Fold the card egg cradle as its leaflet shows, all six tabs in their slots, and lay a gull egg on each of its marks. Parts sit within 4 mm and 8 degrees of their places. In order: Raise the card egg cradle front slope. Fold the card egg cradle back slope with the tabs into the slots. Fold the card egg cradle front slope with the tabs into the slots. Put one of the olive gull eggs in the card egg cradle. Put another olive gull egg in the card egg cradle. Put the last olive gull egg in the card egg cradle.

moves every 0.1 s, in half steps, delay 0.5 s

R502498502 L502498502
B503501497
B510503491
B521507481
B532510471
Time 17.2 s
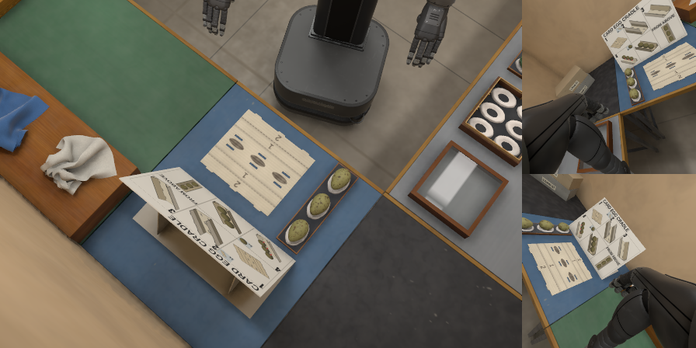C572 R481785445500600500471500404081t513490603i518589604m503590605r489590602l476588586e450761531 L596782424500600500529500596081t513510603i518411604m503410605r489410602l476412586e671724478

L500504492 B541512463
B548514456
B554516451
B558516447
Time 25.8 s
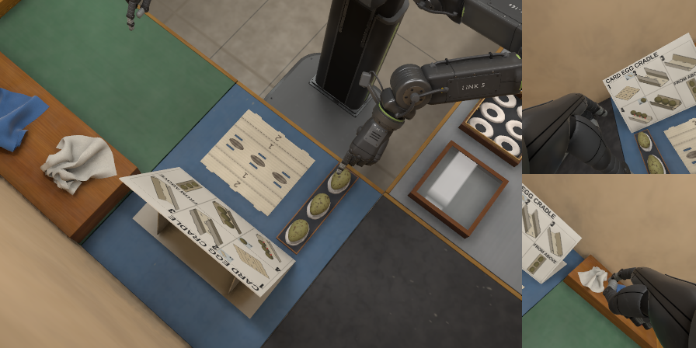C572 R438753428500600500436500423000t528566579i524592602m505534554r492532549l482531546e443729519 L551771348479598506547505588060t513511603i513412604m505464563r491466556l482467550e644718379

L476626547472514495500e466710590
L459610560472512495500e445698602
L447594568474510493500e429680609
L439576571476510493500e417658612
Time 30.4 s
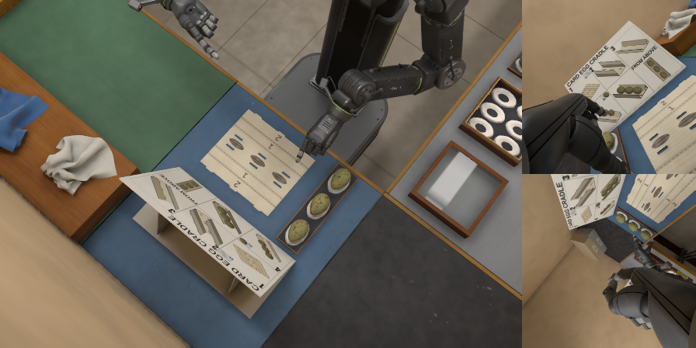C572 R468737395525442423564570468000t528566579i524592602m505534554r492532549l482531546e441747512 L533822371478594474560534572060t513511603i513412604m505464563r491466556l482467550e623814427

R521742561613570353500
R552714581608562371500
R572678589601552389500
R580640590590544406500
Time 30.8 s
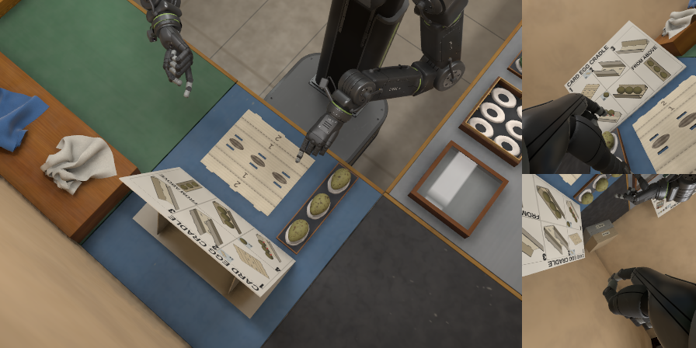C572 R449763385458497409590514458000t528566579i524592602m505534554r492532549l482531546e441750509 L533822371478594474560534572060t513511603i513412604m505464563r491466556l482467550e622815426

R578606582578536422500
R567574569563528439500
R554548555548518456500
R536528536531510473500
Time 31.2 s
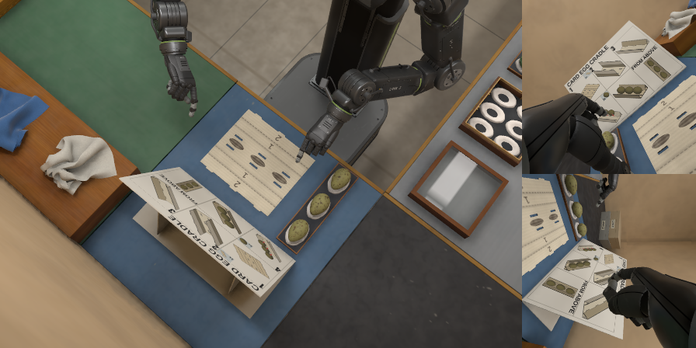C572 R451802394461576448567485427000t528566579i524592602m505534554r492532549l482531546e441755505 L533822371478594474560534572060t513511603i513412604m505464563r491466556l482467550e623814427

hold
hold
R504500504502502498500
R502498502
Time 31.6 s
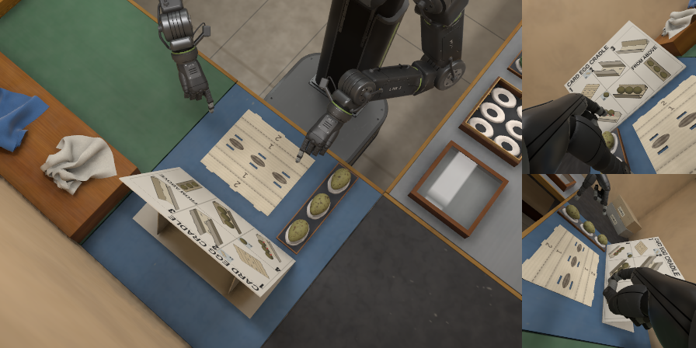C572 R463819408491599489546495412000t528566579i524592602m505534554r492532549l482531546e442758503 L533822371478594474560534572060t513511603i513412604m505464563r491466556l482467550e623814427

hold
R502498500500500500500
R502504500 L500504506t500496501i500504501
R506520496 L489518522t500492501i500509498
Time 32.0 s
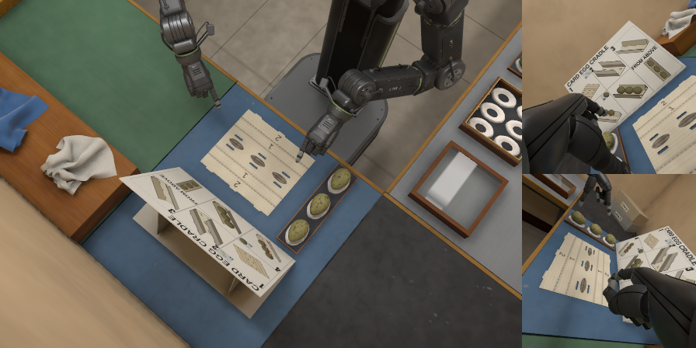C572 R466822412500600500543500410000t528566579i524592602m505534554r492532549l482531546e442759502 L533822371478594474560534572060t513511603i513412604m505464563r491466556l482467550e623814427

R508536494e503512484 L476536537t500489497i500512491
R510550490 L462550552502500498500t500488491i500510489
R510556490 L455558558t500488487i500509488
R511558488 L455560560t500490489i500503494
R511558488 L457560558t499496494i500503497e479504531
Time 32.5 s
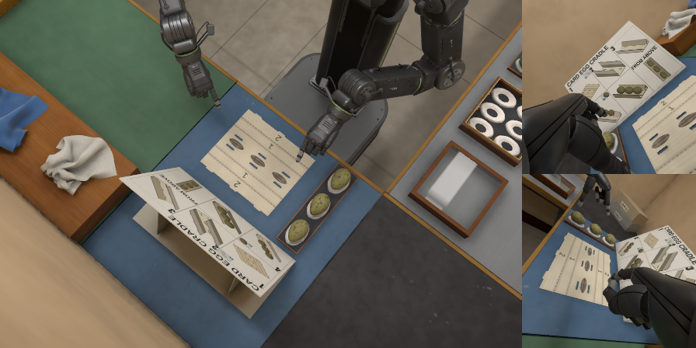C572 R466822412500600500543500410000t528566579i524592602m505534554r492532549l482531546e442759502 L533822371478594474560534572056t513508604i513416605m505464563r491466556l482467550e623814427

R511558486 L457560558t500497498i500502499e481504517
R513560485 L455560558502500500500t500498499i500504499r500500499l501500499e484502499
R513560485 L455560560502502498500t500499500i500501500l501500500e481504485
R511562486 L453558560e477504481
